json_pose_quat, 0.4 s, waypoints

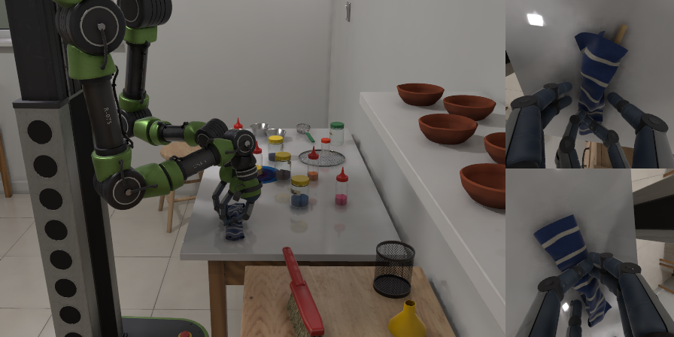R 338 -3 28, -42 1 -91, -90 16 41, 0, tips 0 -4 145, 12 5 146, -12 4 146. L 341 55 30, -6 -18 -98, 100 7 -7, 51, tips 0 35 146, 12 -34 147, -12 -33 147. Base. Camera 507 -1347 728, -7 93 -37, 100 7 -1
{"right": {"position": [0.338, -0.003, 0.028], "rotation": [0.160, 0.634, -0.743, -0.142], "gripper": 0.000, "thumb": [0.000, -0.004, 0.145], "index": [0.012, 0.005, 0.146], "middle": [-0.012, 0.004, 0.146]}, "left": {"position": [0.341, 0.055, 0.030], "rotation": [0.042, 0.677, 0.730, -0.086], "gripper": 0.051, "thumb": [0.000, 0.035, 0.146], "index": [0.012, -0.034, 0.147], "middle": [-0.012, -0.033, 0.147]}, "base": [0.000, 0.000, 0.000]}

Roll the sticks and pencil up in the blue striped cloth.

{"right": {"thumb": [0.000, -0.002, 0.144], "index": [0.012, 0.003, 0.146], "middle": [-0.012, 0.002, 0.146]}, "left": {"position": [0.342, 0.064, 0.049], "rotation": [0.037, 0.680, 0.727, -0.084], "gripper": 0.048, "thumb": [0.000, 0.031, 0.146], "index": [0.012, -0.031, 0.147], "middle": [-0.012, -0.031, 0.147]}}
